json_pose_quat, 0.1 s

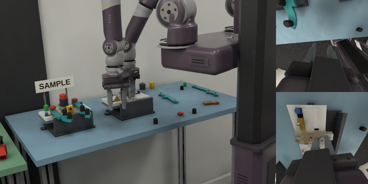R 457 49 88, 0 1 -100, -100 5 0, 22. L 298 259 119, 1 0 -100, -51 -86 -1, 39. Base. Camera -671 1072 527, 70 -66 -27, -70 -71 -5
{"right": {"position": [0.457, 0.049, 0.088], "rotation": [0.004, -0.688, 0.725, 0.001], "gripper": 0.022}, "left": {"position": [0.298, 0.259, 0.119], "rotation": [0.002, -0.965, 0.263, -0.004], "gripper": 0.039}, "base": [0.000, 0.000, 0.000]}

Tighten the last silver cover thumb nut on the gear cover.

{"right": {"rotation": [0.003, -0.489, 0.872, 0.000], "gripper": 0.000}}
